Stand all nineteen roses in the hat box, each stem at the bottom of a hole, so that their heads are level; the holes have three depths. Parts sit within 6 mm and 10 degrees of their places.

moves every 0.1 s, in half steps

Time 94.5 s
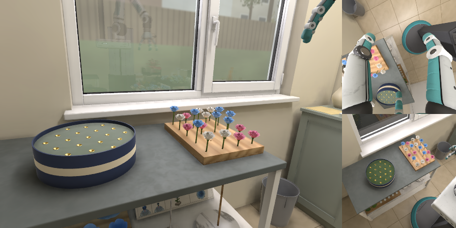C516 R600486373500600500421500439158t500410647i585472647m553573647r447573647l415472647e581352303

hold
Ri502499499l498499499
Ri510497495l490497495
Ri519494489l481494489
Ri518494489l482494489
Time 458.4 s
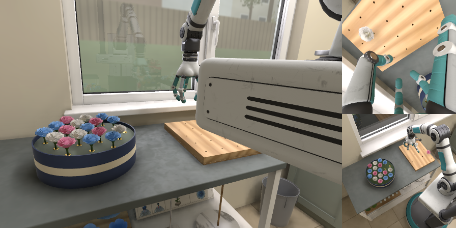C516 R521542453501600501408501461056t500464646i613463629m521529646r479529647l389464631e545415378

R567504559
R564504559501500498500
R564506557501498498500
R559512553
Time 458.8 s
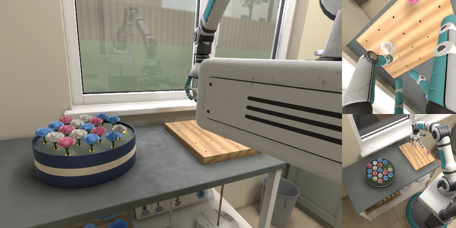C516 R535544467502600501408502460056t500464646i613463629m521529646r479529647l389464631e551422385

R551528544
R536542530501500498500
R519550514
R508550503
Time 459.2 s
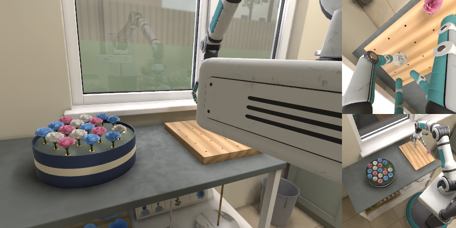C516 R543553474503600501408503460056t500464646i613463629m521529646r479529647l389464631e554430392

R502546497
R499536497
R501524498
R502514497
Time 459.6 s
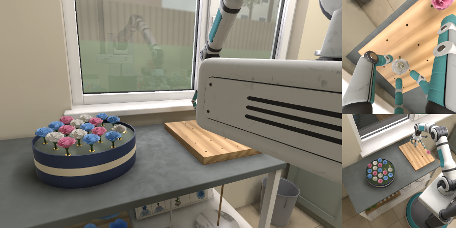C516 R544561474503600501408503460056t500464646i613463629m521529646r479529647l389464631e554435394

R502506497
hold
hold
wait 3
R497498498
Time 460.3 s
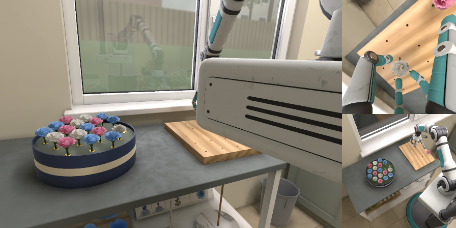C516 R544562474503600501408503460056t500464646i613463629m521529646r479529647l389464631e554436394

hold
R499498497
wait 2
Rt500502500m499498500r502498500
Rt500506500m496495500r504495500
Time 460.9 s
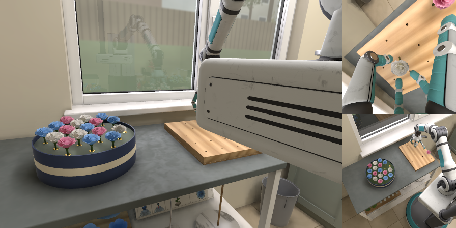C516 R544562474503600501408503460054t500465646i613463629m521528646r479528647l389464631e554436394

Rt500509500m494493500r506492500
Rt500510500m493491500r506491500
Rt500502499m499498499r501498499
Rt500504498i498501502m498496498r503496498l501500500
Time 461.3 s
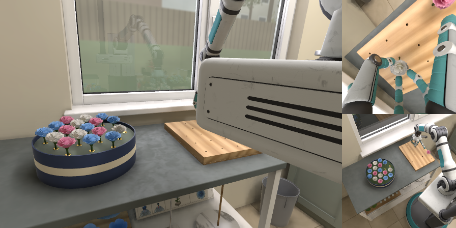C516 R543562474503600501408503460040t500471646i613463629m517523647r484522647l389464631e554436394

Rt500506497i494502506m497496497r503496497l505501504
Rl507502506
Ri493502506l505502504
Ri493502505l503501503
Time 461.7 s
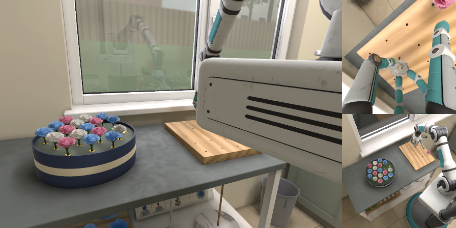C516 R543562474503600501408503460038t500473646i605466636m516523646r484521646l397467638e554436394

Ri495502504l503501502
R501494498i496501503
R501486498i496501503
R499474497i498501501r503497499
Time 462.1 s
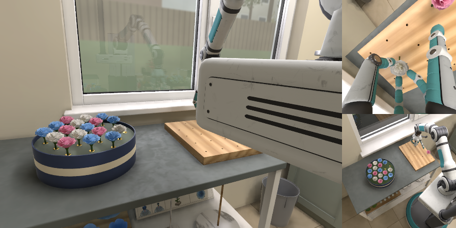C516 R544560474503600501408503460038t500473646i600467640m516523646r484521646l403468642e554435394

R499464497
R498454496
R499444494
R492436490
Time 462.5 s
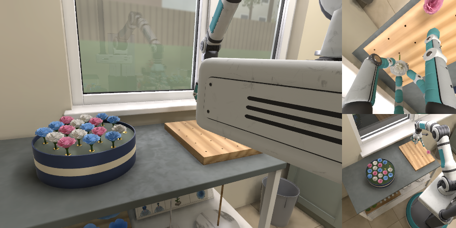C516 R543550474503600501408503460038t500473646i595469643m516523646r484522646l403469642e554429391

R477432481
R456442468
R438462456
R427480447499498502500
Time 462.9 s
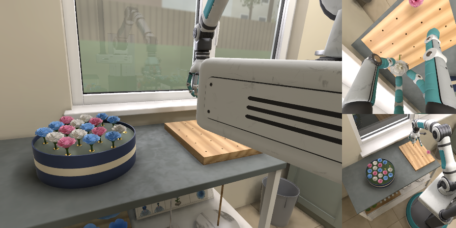C516 R532540466503600501408503460038t500473646i595469643m516523646r484522646l403469642e550420384

R426490444
R428494445
R425494446499498502500
R424492448
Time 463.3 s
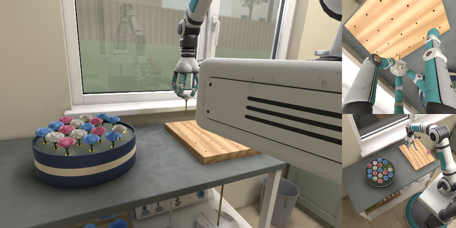C516 R515538454502600501409502459038t500473646i595469643m516523646r484522646l403469642e544415377

R426490449
R429492448
R427492447499498502500
R427492447
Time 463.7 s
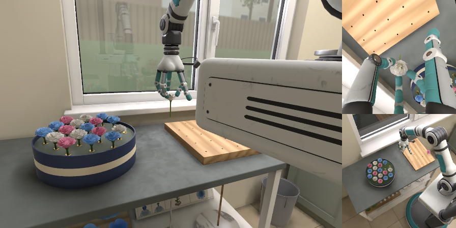C516 R499537443502600501409502458038t500473646i595469643m516523646r484522646l403469642e537412371

R427494447
R429494448499498502500
R428494445
R428496445
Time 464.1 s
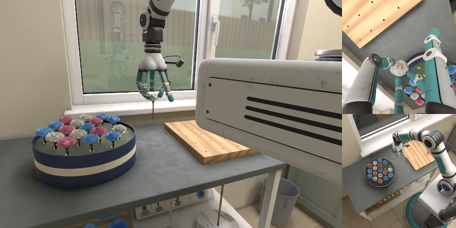C516 R482536431501600501410502457038t500473646i595469643m516523646r484522646l403469642e530411366

R427496447
R429494448499498502500
R427494447
R427494447
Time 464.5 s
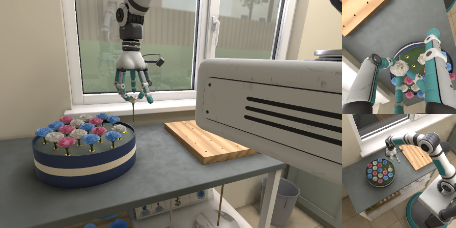C516 R465535419501600501410501456038t500473646i595469643m516523646r484522646l403469642e523411361

R431492448499498502500
R438492452m498496499r504497498l498499498
R444492458
R453498466
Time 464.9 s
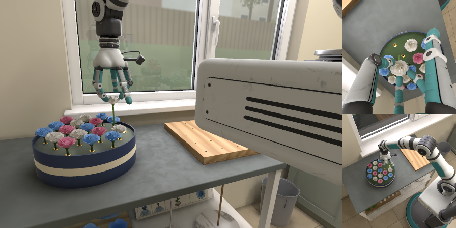C516 R451534409501600500410501456038t500473646i595469643m517523646r485522646l405469643e517413356

R469512478
R484522488
R495522492
R501516498m496496498
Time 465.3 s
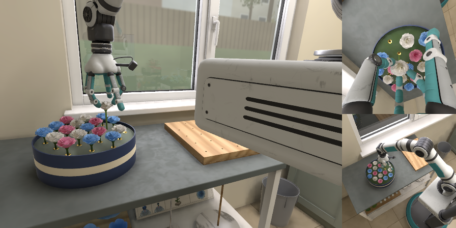C516 R448539406501600500410501456038t500473646i595469643m517523646r485522646l406469643e513415356

hold
hold
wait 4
R504500500
hold
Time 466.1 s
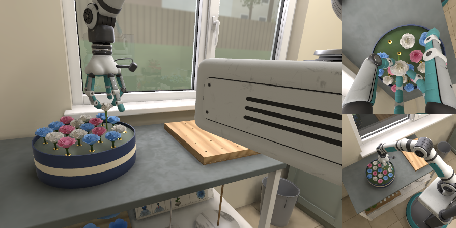C516 R448539407501600500410501456038t500473646i595469643m517523646r485522646l406469643e513416356

R504498500
hold
hold
R504500498
R504504498
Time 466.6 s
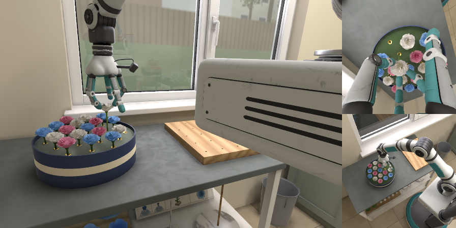C516 R448540407501600500410501456038t500473646i595469643m517523646r485522646l406469643e513416356

R504508498
R503508499
R503508499
R503508499m496495497r502496498
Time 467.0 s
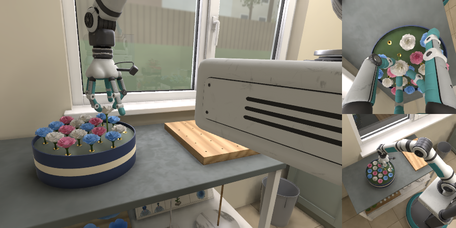C516 R448542406501600500410501456038t500473646i595469643m517523646r485522646l406469643e512417357

R503510499
R503508499
R504508498
R504508498
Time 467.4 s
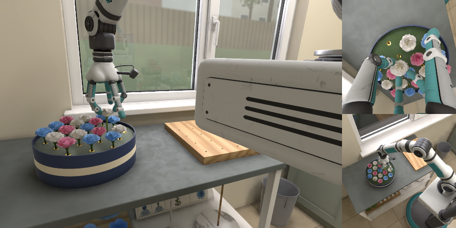C516 R448545406501600500410501456038t500473646i595469643m516522646r484521646l406469643e512418357

R503510499
R503510499
R503508499
R503508499
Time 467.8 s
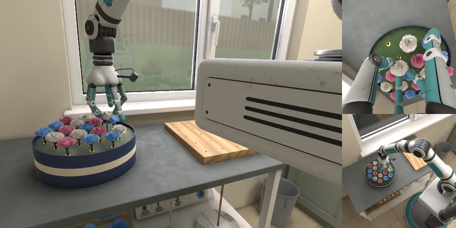C516 R448547406501600500410501456038t500473646i595469643m516522646r484521646l406469643e511419358

R503508499
R504508500
R504510500
R503510499
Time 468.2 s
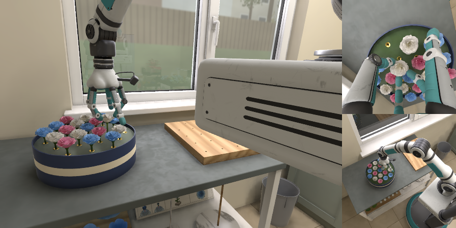C516 R448550406501600500410501456038t500473646i595469643m516522646r484521646l406469643e510420359

R502510501
R502510501m496496498r503498499
R502508501
R502508501
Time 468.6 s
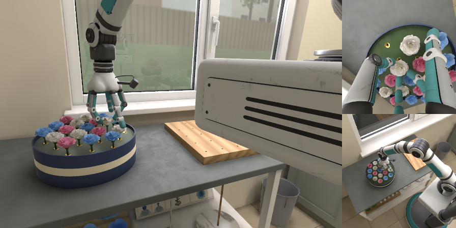C516 R448552407501600500410501456038t500473646i595469643m516523646r484522646l406469643e509422359

R503508499
R503510499
R503508499
R503506499
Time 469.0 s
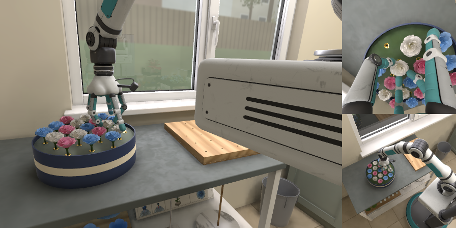C516 R448554407501600500410501456038t500473646i595469643m516523646r484522646l406469643e508423360

R503504499
R503502499
R503502499
R503502499
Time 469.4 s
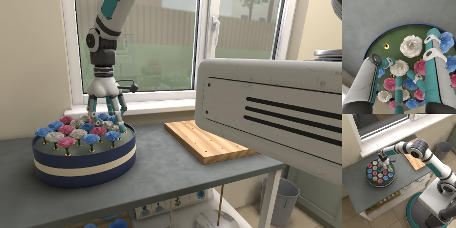C516 R448555407500600500410500456038t500473646i595469643m516523646r484522646l406469643e508424360

R503502499
R503504499
R503498499
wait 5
Rt500504498i504498497m498496498r502498499l496499497
Rt500502500i502499499m499499500r501499500l498499499
Rt500499500i501500500m500501500r500501500l499500500
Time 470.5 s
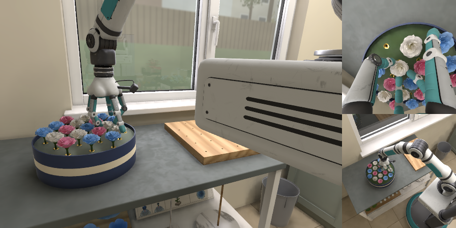C516 R448555407500600500410500456039t500473646i595469643m516523646r484522646l406469644e508424360

hold
Rt500499500m500501500r499501500
Rt500499500m501501500r499501500
Rt500497500i504498497m502502500r498503500l497499498
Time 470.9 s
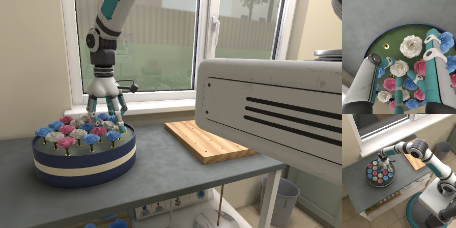C516 R448555407501600500410501456041t500471646i594470644m517524646r483523646l405469643e508424360

Rt500497500m502502500r498503500
Rt500497500i510497493r498503500l492497494
Ri514496490m501501500l490497493
Ri512496491l490497493
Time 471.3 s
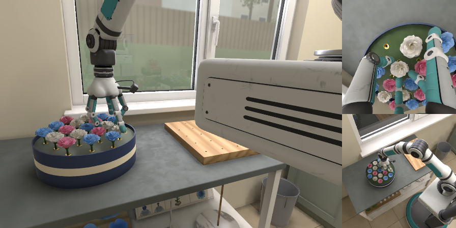C516 R448556406501600500410501456048t500468646i599468641m519526646r481526646l398467639e508424360

Rt500499500i507497495m501501500l491497493
Ri508497493
hold
Rl496499496
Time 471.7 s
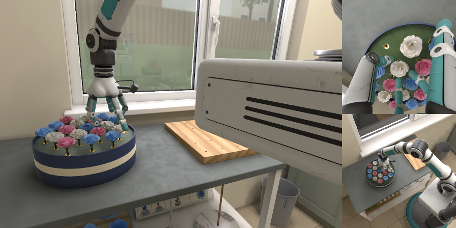C516 R448555407501600500410501456050t500467646i609464633m519527646r481526646l391465633e508424360

R503496499i503499497
R503490499l496499496
R501482498l498499498
R502472497i501500499
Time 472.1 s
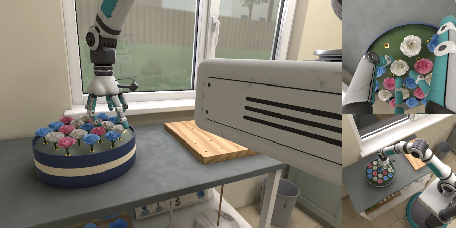C516 R448554406500600500410500456050t500467646i612464630m519527646r481526646l391465632e508423360

R504462498l497499498
R504452500l496499496
R508448503t500498500m501502500r499502500l497499497
R528452508t500497500m502502500r498503500
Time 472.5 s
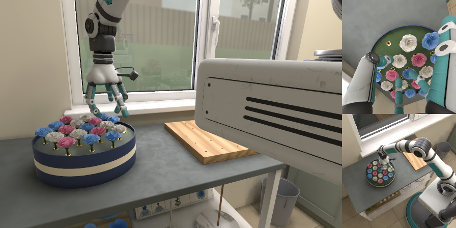C516 R448544406500600500410500456050t500467646i612464629m520527646r480527646l388464630e512418357

R553460514
R571478519
R583496519
R588504522502500501500
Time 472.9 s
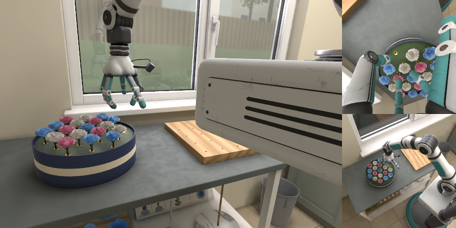C516 R463539410500600500410500456056t500464646i612464629m521529646r479529646l387463629e520411357

R590502526
R592502527
R591506529500500500500
R590508526
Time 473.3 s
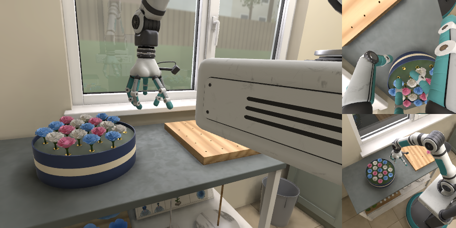C516 R482541416499600501410500455056t500464646i612464629m521529646r479529646l387463629e529407360

R589508523
R587508524502500501500
R587506524
R589506523
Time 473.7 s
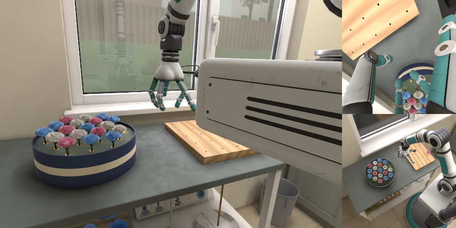C516 R501543422498600501411499455056t500464646i612464629m521529646r479529646l387463629e538405362

R591506524
R589506528
R587504526
R588504525502500501500
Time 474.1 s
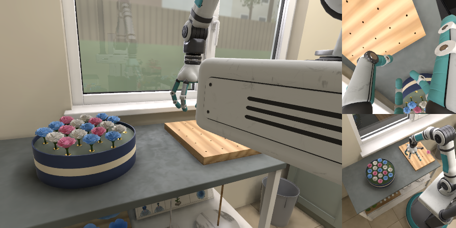C516 R520544428498600501411499455056t500464646i612464629m521529646r479529646l387463629e546404365

R588502525
R589504528
R589506528
R589506528
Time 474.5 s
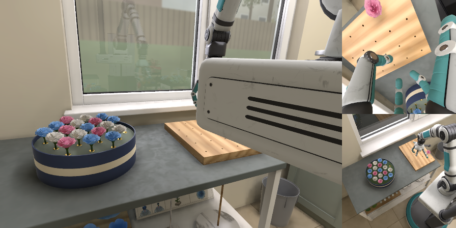C516 R540546434497600502411498455056t500464646i612464629m521529646r479529646l387463629e555405369

R588506525
R586508521503500499500
R586506521
R585504523
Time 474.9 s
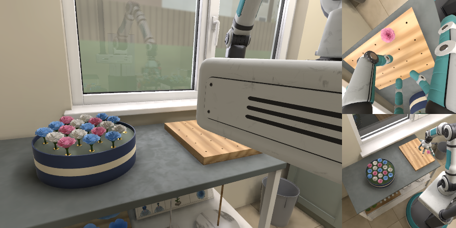C516 R559547440497600503411498455056t500464646i612464629m521529646r479529646l387463629e563407372

R585506523
R572522521
R553542517
R529552511
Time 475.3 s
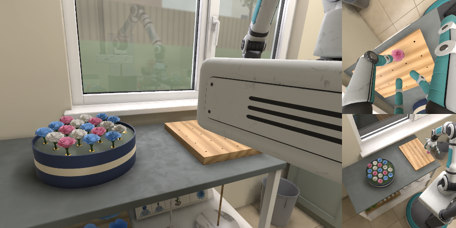C516 R575553445497600502411498455056t500464646i612464629m521529646r479529646l387463629e571412378

R510554504
R501548498
R498538499502500501500
R499528497
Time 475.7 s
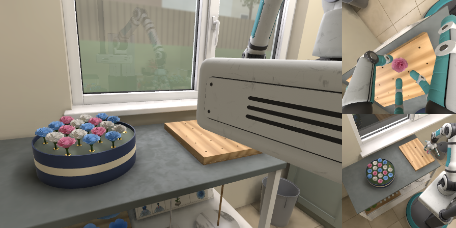C516 R576564446497600503411498455056t500464646i612464629m521529646r479529646l387463629e572419384

R501520498
R501510498
hold
hold
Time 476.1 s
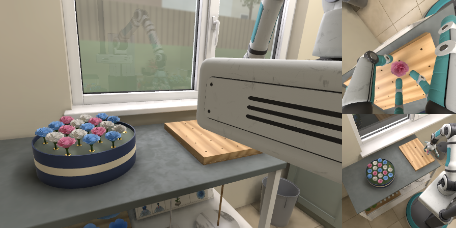C516 R576567446497600503411498455056t500464646i612464629m521529646r479529646l387463629e572421386

hold
hold
hold
R498498496
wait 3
Rt500502500m499498500r502498500
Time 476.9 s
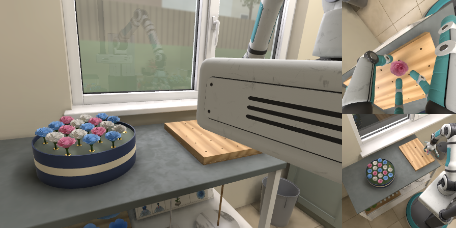C516 R576567445497600503411498455056t500464646i612464629m521529646r479529646l387463629e572421385

Rt500506500m496495500r504495500
Rt500509500m494493500r505493500
Rt500510500m493491500r506491500
Rt500502499m499498499r501498499
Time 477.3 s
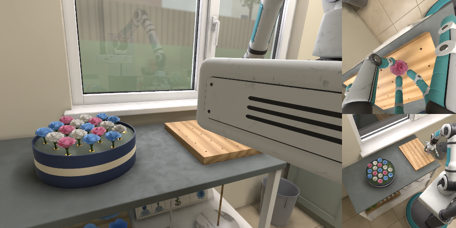C516 R576567445497600503411498455039t500473647i612464629m516523647r483523647l387463629e572421385

Rt500504498i495501504m498496498r503496498l505502504
Rt500505497i494502505m498497497l506502505
Rt500506498i494502505l506502505
Ri494502505m497497499l506502505
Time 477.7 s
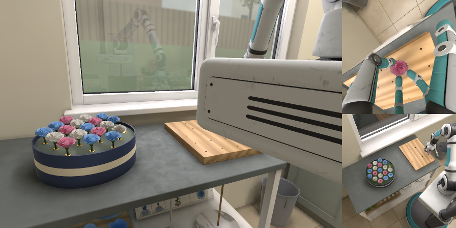C516 R576567445497600503411498455039t500473646i607465634m516522646r484522646l393465634e572421385

Ri494502505l506502505
R499498497i494502504l506502504
R499494497i494502504l506502504
R498486499t500504498i494502504r503496498l506502504
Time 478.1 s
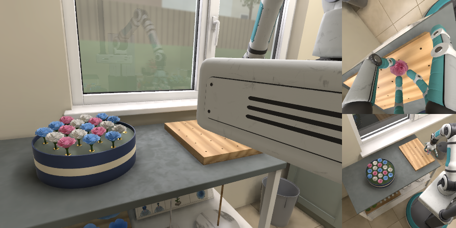C516 R575566445497600503411498455039t500473646i600468639m516523646r484522646l400468639e572420385

R501474498i493502504l507502504
R502462497i493502504l507502504
R502450497i494502503l506502504
R501440494i495502503l506502503
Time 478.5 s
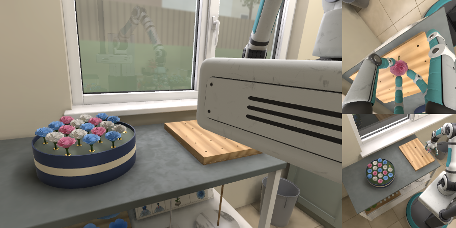C516 R576557445497600503411498455038t500473646i592470644m516522646r484522646l408470644e572416381

R489436491
R465440488l501500500
R441454484l501500500
R424476478498500499500
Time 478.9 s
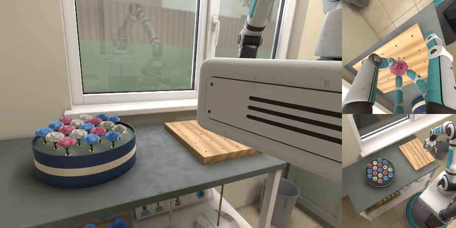C516 R567546442497600503411499455038t500473646i590471645m516522646r484522646l411471645e568408374

R413490476
R410492474
R413492474
R413494474498500499500
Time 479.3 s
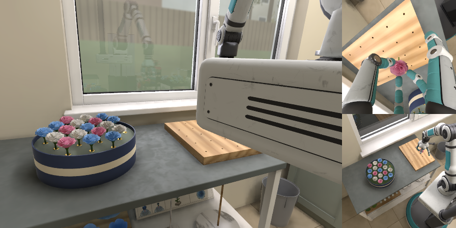C516 R547545437498600503411499455038t500473646i590471645m516522646r484522646l412471645e559405370

R413494476
R413494476
R414494475
R414494472
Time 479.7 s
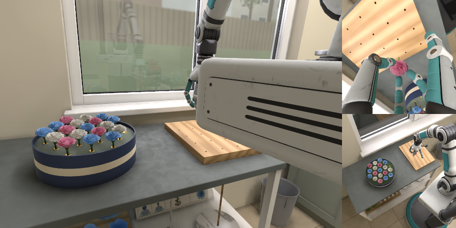C516 R527544432499600502411500455038t500473646i590471645m516522646r484522646l412471645e550404367

R412494471
R413494474498500499500
R414494475
R416494476
